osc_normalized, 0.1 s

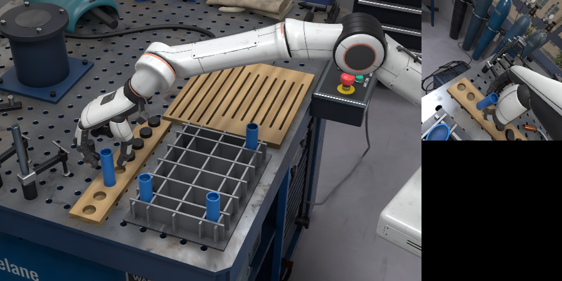R 753 467 92, 0 0 -100, 86 51 0, 42, tips 21 35 177, 33 98 178, 9 98 178, -14 57 94, -30 55 84. Base. Camera -189 1246 1129, 49 -60 -63, -78 -63 0

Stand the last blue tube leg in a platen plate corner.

[0.000, 0.000, 0.000, 0.000, 0.000, 0.000, 0.46, 0.000, 0.016, 0.000, 0.000, -0.016, 0.000, 0.000, -0.013, 0.000, 0.000, 0.000, 0.000, 0.000, 0.000, 0.000, 0.000, 0.000, 0.000]
